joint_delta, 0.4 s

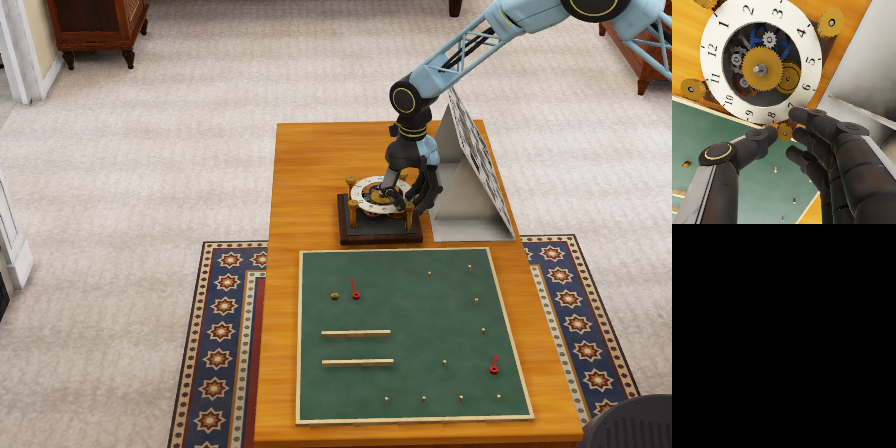R joints -2 49 -18 93 21 42 122, 765 -127 110, 0 0 -100, -85 -53 0, 18, tips 0 -20 176, 30 14 176, 0 22 179, -30 14 176. Torso joints 606. Camera 600 1388 1205, 17 -78 -61, -98 -21 -1

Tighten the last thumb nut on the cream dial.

R487504481501523502563485t500506498i500500500m500488496r500500500
